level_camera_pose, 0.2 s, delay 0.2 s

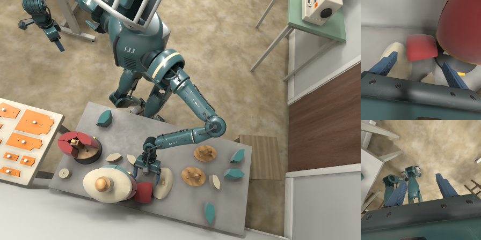R -493 841 686, 0 100 0, -60 0 80, 68. L -23 1011 51, -8 74 -67, -93 18 31, 105. Base. Camera 1835, 14 93 34, 99 -15 0
R377710422500600500440500580068 L494753263492574433407518531105 B500500500

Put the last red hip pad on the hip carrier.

L493756262498571430404518521096
